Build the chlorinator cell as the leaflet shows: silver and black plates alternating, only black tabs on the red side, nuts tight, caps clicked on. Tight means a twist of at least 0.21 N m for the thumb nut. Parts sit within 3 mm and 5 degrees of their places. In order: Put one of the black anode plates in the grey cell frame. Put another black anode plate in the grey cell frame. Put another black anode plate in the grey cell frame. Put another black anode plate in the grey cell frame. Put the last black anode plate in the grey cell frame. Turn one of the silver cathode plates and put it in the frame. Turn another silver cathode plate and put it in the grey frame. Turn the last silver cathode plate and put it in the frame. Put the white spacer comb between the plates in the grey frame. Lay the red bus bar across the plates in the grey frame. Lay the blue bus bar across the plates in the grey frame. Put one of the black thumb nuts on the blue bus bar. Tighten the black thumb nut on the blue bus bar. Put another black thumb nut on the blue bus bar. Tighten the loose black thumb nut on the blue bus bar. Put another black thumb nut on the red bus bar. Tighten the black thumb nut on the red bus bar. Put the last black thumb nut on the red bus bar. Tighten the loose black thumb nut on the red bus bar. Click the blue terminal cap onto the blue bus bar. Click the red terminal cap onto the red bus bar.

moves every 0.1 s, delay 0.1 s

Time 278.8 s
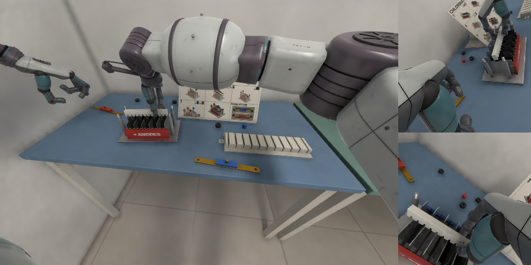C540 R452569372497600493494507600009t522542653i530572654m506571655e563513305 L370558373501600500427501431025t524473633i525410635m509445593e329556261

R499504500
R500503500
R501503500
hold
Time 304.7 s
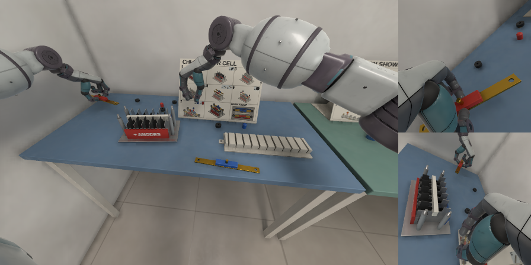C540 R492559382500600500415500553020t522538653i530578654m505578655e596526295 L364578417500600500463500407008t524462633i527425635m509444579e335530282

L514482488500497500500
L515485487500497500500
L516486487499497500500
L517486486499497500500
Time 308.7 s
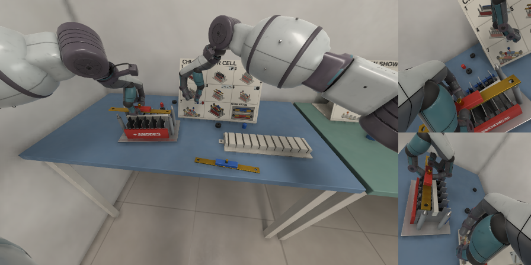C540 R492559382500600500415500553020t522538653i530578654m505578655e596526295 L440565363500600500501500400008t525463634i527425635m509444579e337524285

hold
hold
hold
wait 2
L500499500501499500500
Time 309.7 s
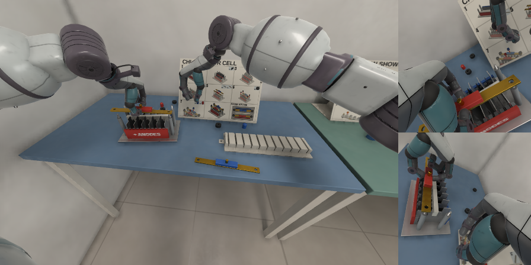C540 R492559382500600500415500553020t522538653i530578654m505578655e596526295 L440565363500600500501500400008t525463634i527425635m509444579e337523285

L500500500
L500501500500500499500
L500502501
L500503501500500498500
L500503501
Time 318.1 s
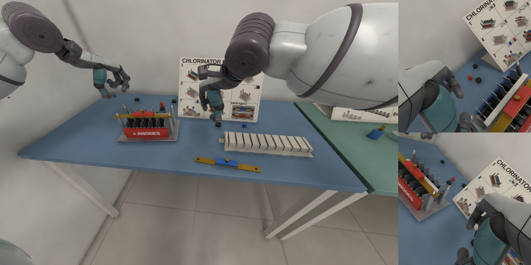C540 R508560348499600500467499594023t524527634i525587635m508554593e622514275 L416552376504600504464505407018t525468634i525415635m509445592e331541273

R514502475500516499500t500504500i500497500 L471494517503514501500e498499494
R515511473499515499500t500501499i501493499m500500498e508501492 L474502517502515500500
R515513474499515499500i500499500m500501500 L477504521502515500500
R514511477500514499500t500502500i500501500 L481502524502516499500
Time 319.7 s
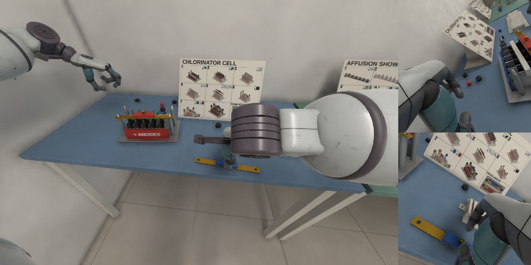C540 R524588322500600500521500598016t524533633i525584635m508554593e630525267 L390560408513599506409515461018t525468634i525415635m509445592e339520288

hold
hold
hold
hold
hold
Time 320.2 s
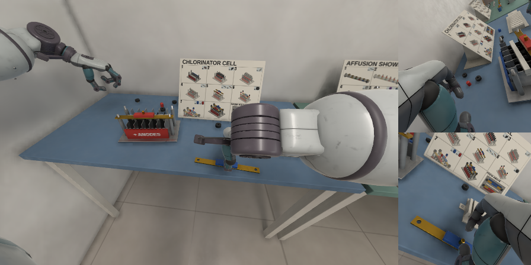C540 R524588322500600500521500598016t524533633i525584635m508554593e631525267 L390560408513599506409514461018t525468634i525415635m509445592e339520289

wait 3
R501506501
R502511501
R502514502
R501514503500499501500
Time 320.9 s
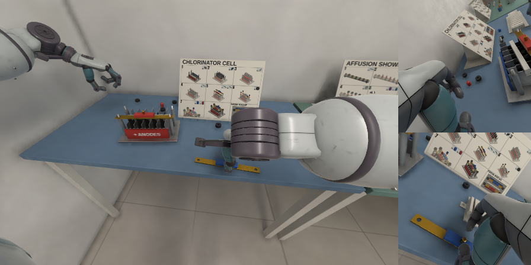C540 R524591322500600500521500598016t524533633i525584635m508554593e631527267 L390560408513599506409514461018t525468634i525415635m509445592e339520288

R501514502
R501513501e501505500
R501509500 Le501498500
hold
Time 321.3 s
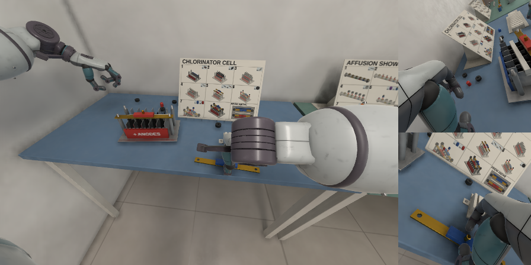C540 R524595322500600500520500598016t524533633i525584635m508554593e631529267 L390559407513599506409514461018t525468634i525415635m509445592e339519288

hold
R500499500
hold
R499502500
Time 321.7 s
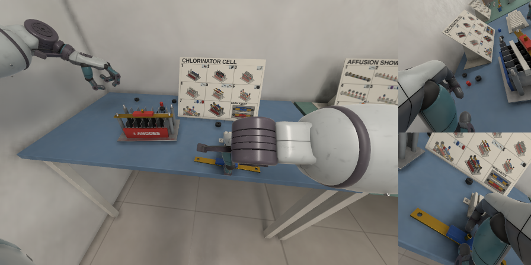C540 R525595322499600500520500598016t524533633i525584635m508554593e631529267 L390559407513599506409514461018t525468634i525415635m509445592e339518288

R499503500
R500504500
R501503500
R501504500
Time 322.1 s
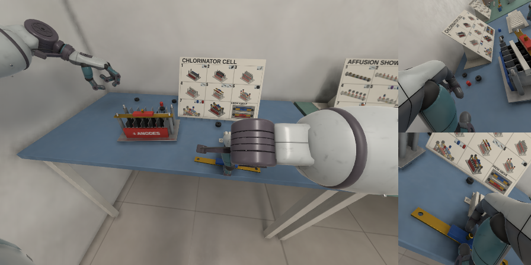C540 R524596322500600500520500598016t524533633i525584635m508554593e631530267 L390559407513599506409514461018t525468634i525415635m509445592e339518288

R501504500
R500504501
R500503501
R500504500
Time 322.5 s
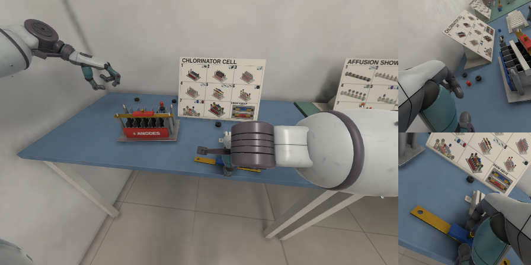C540 R525597322499600500520500598016t524533633i525584635m508554593e631531266 L390559407513599506409514461018t525468634i525415635m509445592e339518288

R500505499
R500500500
Ri500501501
R500500500
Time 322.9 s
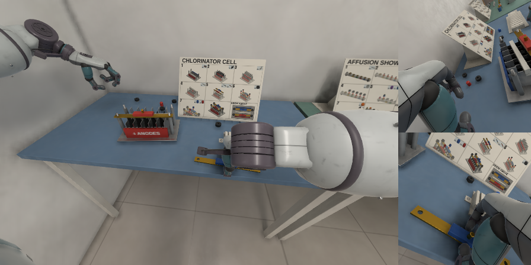C540 R525597322499600500520500598016t524533633i525584635m508554593e631531266 L390559407513599506409514461018t525468634i525415635m509445592e339518288

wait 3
Rt500502500i500498500
R500500499t500505500i500495500
hold
Ri501495500
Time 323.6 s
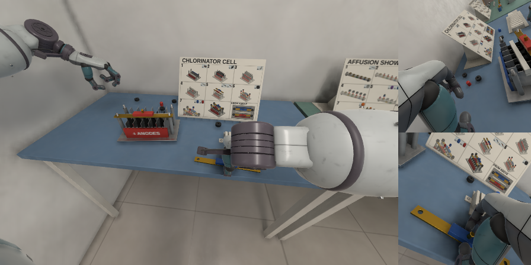C540 R525597322499600500520500598012t524535633i526581635m508554593e631531266 L390559407513599506409514461018t525468634i525415635m509445592e339518288

Rt500497500i501495500
Ri501495500
Ri500498500
Rt500501499i500499499m500500499
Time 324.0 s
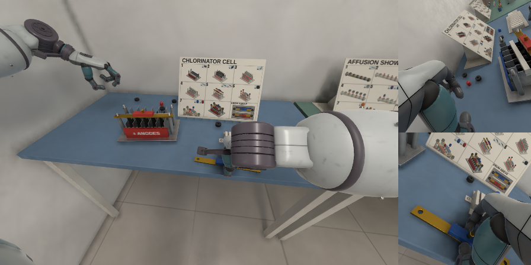C540 R525597322499600500520500598011t524534633i527576635m508554593e631531266 L390559407513599506409514461018t525468634i525415635m509445592e339518288

Rt500505499i500498498m500500496
Rt501506498i501496497
R500501500i501496498m500500496
Rt501505499i501495499m500500496
R500501500t500505499m500500496
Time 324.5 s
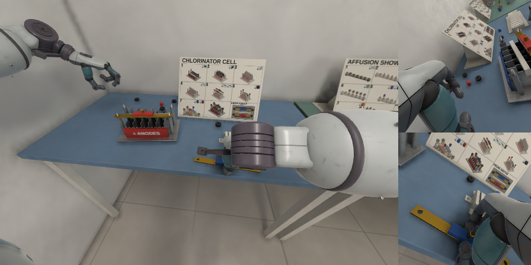C540 R525598322499600500520500598008t524537632i527575634m508554589e631531266 L390559407513599506409514461018t525468634i525415635m509445592e339518288

Rm500500496
R500502500t500506498i500494498m500500496
Ri501494498m500500496
hold
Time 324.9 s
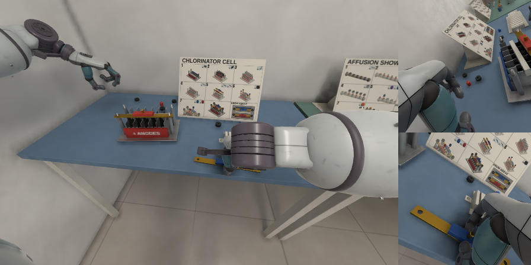C540 R525598322499600500520500598007t524537632i527575635m508555584e632531266 L390559407513599506409514461018t525468634i525415635m509445592e339518288

R500501500m500501497
hold
hold
hold
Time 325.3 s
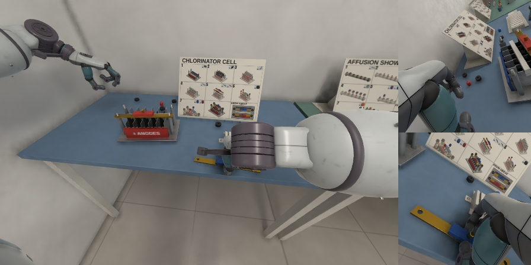C540 R525598322499600500520500598008t524537632i527575635m509556579e631531266 L390559407513599506409514461018t525468634i525415635m509445592e339518288

hold
R500497500
R500494500
R500491501
R500489500
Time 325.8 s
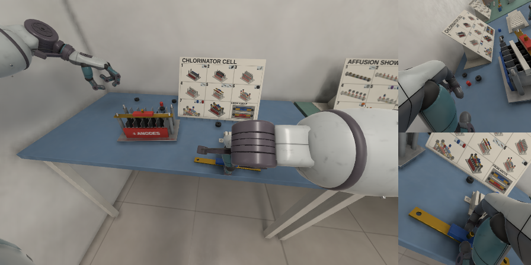C540 R525596322499600500520500598008t524537633i527575635m509556579e631531266 L390559407513599506409514461018t525468634i525415635m509445592e339518288

R500489500
R500489500
hold
R500496500
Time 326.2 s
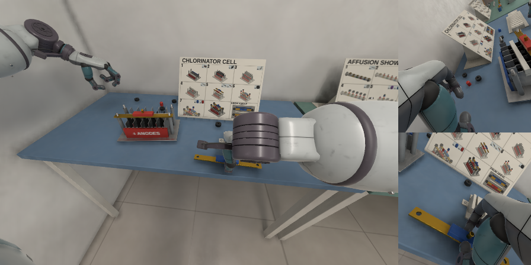C540 R525592322499600500520500598008t524537633i527575635m509556579e632529266 L390559407513599506409514461018t525468634i525415635m509445592e339518288

hold
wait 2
R499495501 Le500494500
R498489501
R496482502
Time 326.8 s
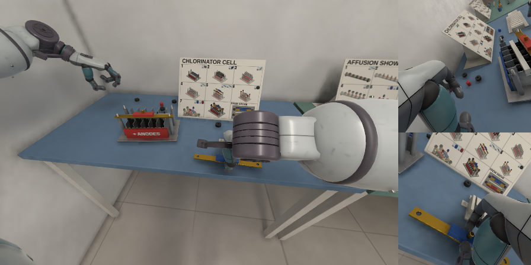C540 R525592323499600500520500598008t524537633i527575635m509556579e632529266 L390560407513599506409514461018t525468634i525415635m509445592e339519288

R495480502
R494475504
R494475504e494483505
R494476505
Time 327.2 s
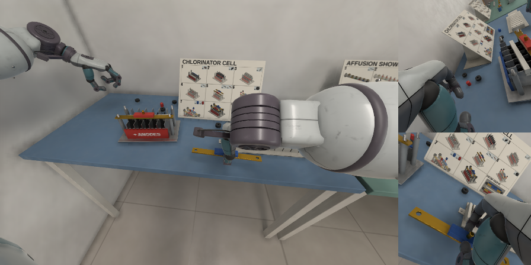C540 R523584324499600500520500598008t524537633i527575635m509556579e630525268 L390560408513599506409514461018t525468634i525415635m509445592e339518288

R493477507
R491478510500499500500
R490482512
R488484514500498500500e488488509
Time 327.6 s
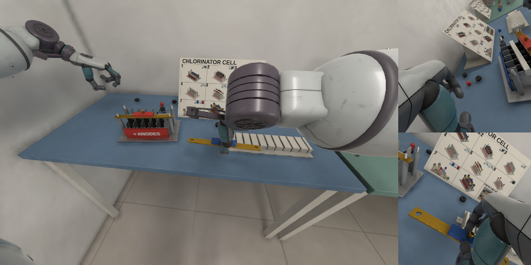C540 R519574327500600500519500598008t524537633i527575635m509556579e627518270 L390559407513599506409514461018t525468634i525415635m509445592e339518288

R487486516 Le500497500
R487487517500498500500
R487492516500498500500
R486488519501498500500e487492511
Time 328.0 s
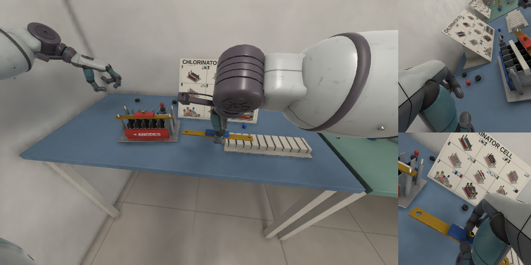C540 R514570334500600499517501599008t524537633i527575635m509556579e622516275 L390561408513599506409514461018t525468634i525415635m509445592e339518288

R486490518 Le500500500
R486490519500498500500
R486488519t502506498m500500499
R487493517500498500500
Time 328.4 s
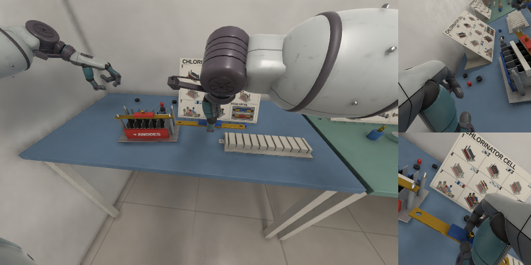C540 R508565342500600499514501599008t524537633i527575635m509556579e616512279 L390560408513599506409515461018t525468634i525415635m509445592e340518288

R486491518501498501500
R486490518501498501500
R486491518500498500500
R485490517500498500500
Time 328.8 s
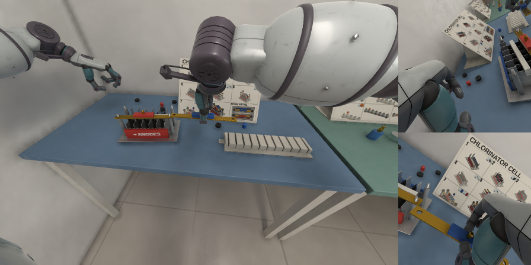C540 R503562349500600499512501599008t525537633i527575635m509556579e610512283 L390560408513599506409514461018t525468634i525415635m509445592e339518288

R483491517501498500500
R483493517501498500500
R482494516501498500500e483496510
R483495515500498500500
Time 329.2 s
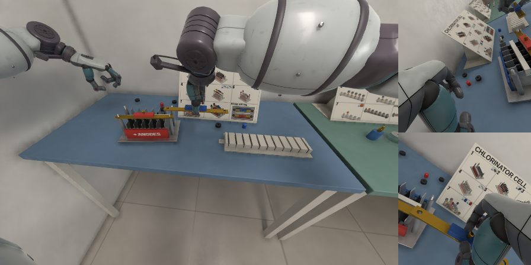C540 R496559356500600499509501600008t525537633i527575635m509556579e603511288 L390560408513599506409514461018t525468634i525415635m509445592e339518288

R482496514
R480497513501499501500
R478498512501498501500e480498510
R478499511
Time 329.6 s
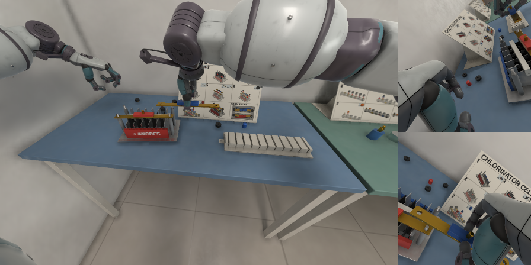C540 R488557362500600499507501600008t525537633i527575635m509556579e596509292 L390559407513599506409514461018t525468634i525415635m509445592e339518288

R478498510
R477499510501499500500
R477499511501498500500
R478500511e478498508
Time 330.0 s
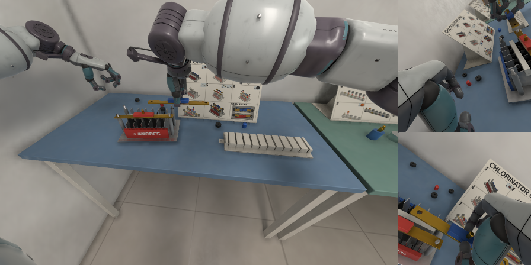C540 R479557366500600500505500600008t525537633i527575635m509556579e587509297 L390560407513599506409514461018t525468634i525415635m509445592e339518288

R478500511500499500500 Le500498500
R478498510500499500500e478498507
R478502510500498500500 Le500506500
R478495512e479495506
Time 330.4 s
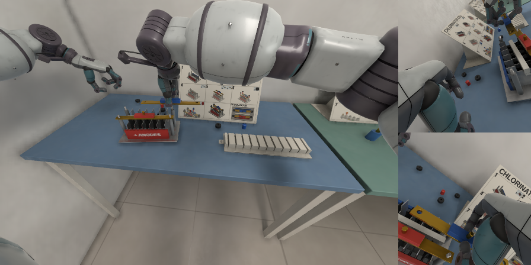C540 R470560371501600499503501600008t525537633i527575635m509556579e578512301 L390562408513599506409514461018t525468634i525415635m509445592e340519289

R479502510 Le500507500
R478496512501499500500
R477499510501498500500
R478503510
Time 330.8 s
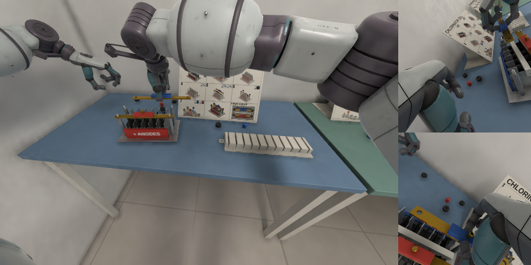C540 R461557376501600499501501600008t525537633i527575635m509556579e568508303 L390559407513599506409514461018t525468634i525415635m509445592e339517288

R479502511501499501500
R478503510500499501500
R478504507500499500500
R478508503e479502503
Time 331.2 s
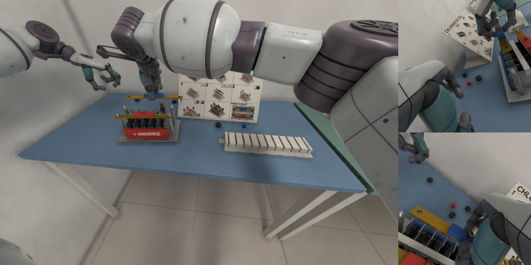C540 R451558380500600499499501600008t525537633i527575635m509556579e559510305 L390560407513599506409514461018t525468634i525415635m509445592e339517288

R480511501
R485511501
R489509501
R495504500
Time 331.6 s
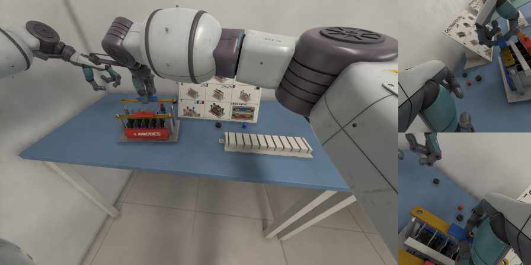C540 R444563381501600499499501600008t525537633i527575635m509556579e551512306 L390560407513599506409514461018t525468634i525415635m509445592e340517288

R498501499
hold
hold
hold
hold
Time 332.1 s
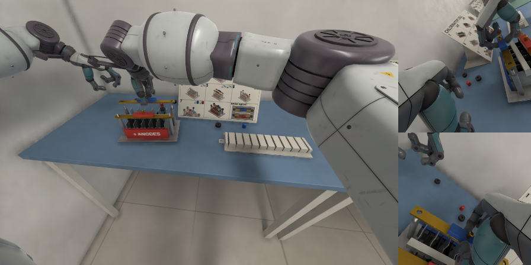C540 R443564381500600499499501600008t525537633i527575635m509556579e550513306 L390560407513599506409514461018t525468634i525415635m509445592e339517288

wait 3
R500500500
R500501501
R499502500501500499500
R499503500
R499504499501500499500
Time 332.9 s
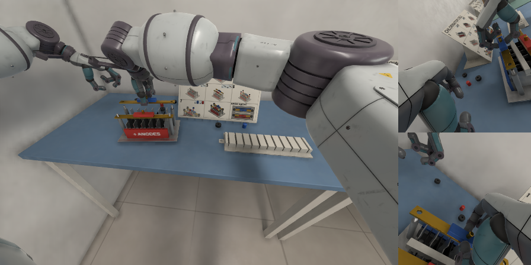C540 R443564381501600500499500600008t525537633i527575635m509556579e549513307 L390560407513599506409514461018t525468634i525415635m509445592e339517288

R500505500501501499500
R499504499
R499502500
hold
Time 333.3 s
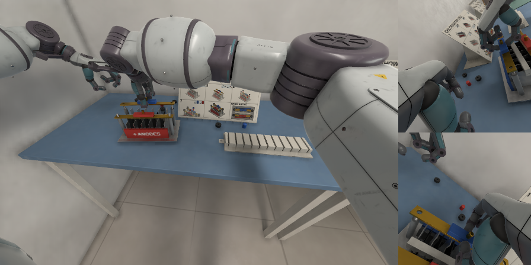C540 R443566381502600501500499600008t525537633i527575635m509556579e548514307 L390560407513599506409514461018t525468634i525415635m509445592e339517288

hold
hold
hold
hold
hold
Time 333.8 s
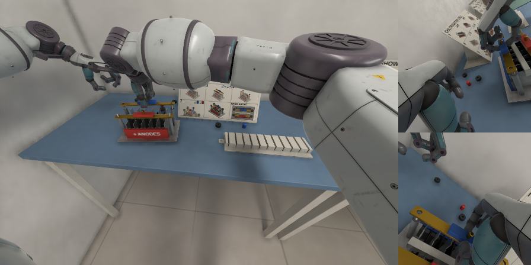C540 R443567381502600501500499600008t525537633i527575635m509556579e548514307 L390560407513599506409514461018t525468634i525415635m509445592e339517288

Rt500505499i501494497
hold
hold
hold
R500500499
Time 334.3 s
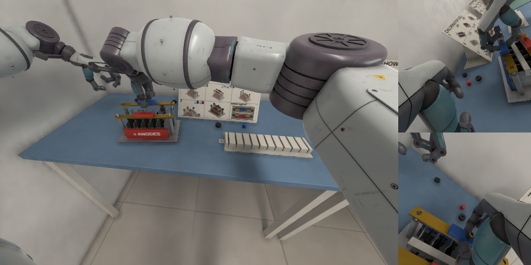C540 R443567381502600501500499600008t524537633i527575635m509556579e548514307 L390560407513599506409514461018t525468634i525415635m509445592e339517288

hold
R500501498
R500501499
R500502499
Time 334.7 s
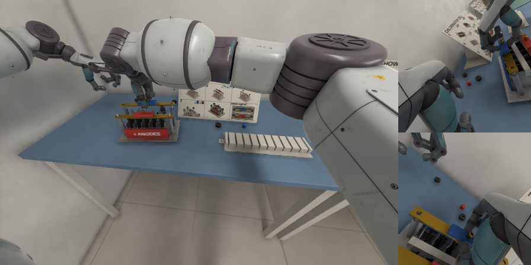C540 R443567380502600501500499600008t524537633i527575635m509556579e549514307 L390560407513599506409514461018t525468634i525415635m509445592e339517288

R500502500
R500502500
R500501500
R500501500
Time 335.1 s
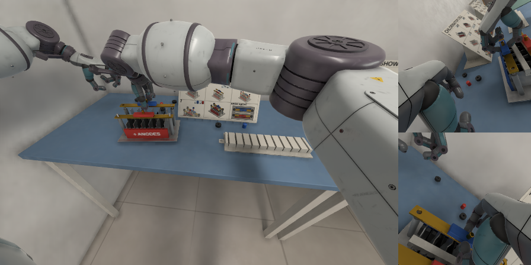C540 R443568380502600501500499600008t524537633i527575635m509556579e549515307 L390560407513599506409514461018t525468634i525415635m509445592e339517288

R500501500
R500502500e501498500
R500503500 Le500501500
R500503500
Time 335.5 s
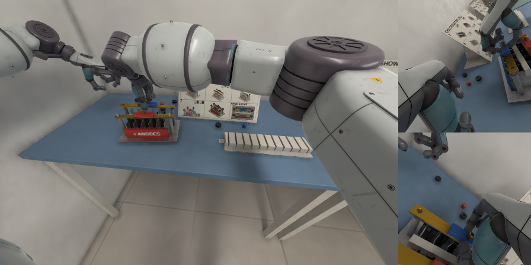C540 R443568380502600501500499600008t524537633i527574635m509556579e549514307 L390558407513599506409515461018t525468634i525415635m509445592e339517288

Re500501500 L501500501e500501500
L500505499
hold
hold
